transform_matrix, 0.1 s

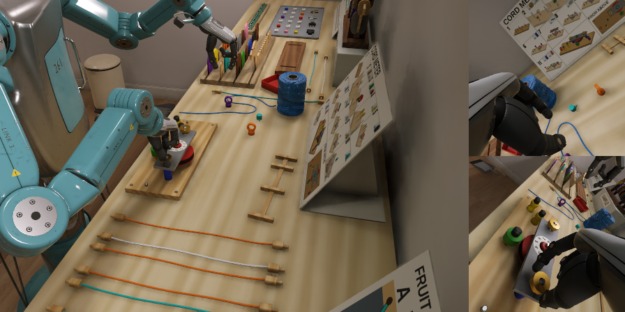R 344 -125 84, 0 0 -100, 58 82 0, 8, tips -1 30 124, 30 62 125, 6 44 69. L 536 180 175, 0 0 -100, -95 30 0, 17, tips 15 -25 124, 15 -69 126, 7 -44 74. Base. Camera 376 -909 643, 14 79 -59, 98 -18 -1
right matrix: -0.816 0.578 0.000 0.344 0.578 0.816 -0.001 -0.125 -0.001 -0.001 -1.000 0.084; gripper: 0.008; thumb: -0.001 0.030 0.124; index: 0.030 0.062 0.125; middle: 0.006 0.044 0.069
left matrix: -0.299 -0.954 0.000 0.536 -0.954 0.299 -0.004 0.180 0.004 -0.001 -1.000 0.175; gripper: 0.017; thumb: 0.015 -0.025 0.124; index: 0.015 -0.069 0.126; middle: 0.007 -0.044 0.074
base: 0.000 0.000 0.000

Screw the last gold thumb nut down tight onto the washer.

right matrix: -0.815 0.579 0.001 0.344 0.579 0.815 -0.001 -0.125 -0.001 -0.001 -1.000 0.084; gripper: 0.018; thumb: 0.010 0.023 0.124; index: 0.019 0.068 0.125; middle: 0.006 0.044 0.068
left gripper: 0.016; thumb: 0.016 -0.025 0.124
